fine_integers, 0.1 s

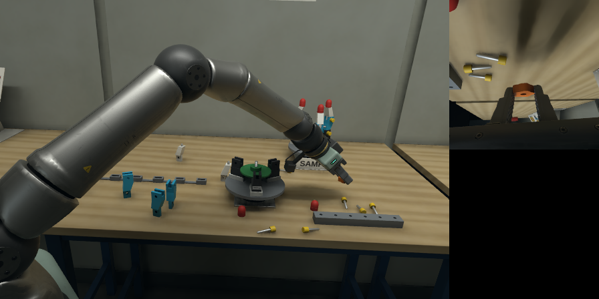R 827 -110 65, 63 -34 -70, 48 88 0, 29. Base. Camera 19 -498 465, 63 68 -37, 74 -67 3
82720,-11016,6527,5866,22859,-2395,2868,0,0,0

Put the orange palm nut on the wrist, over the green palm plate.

78223,-7300,9279,7251,22609,-3060,118,1,-2,-2
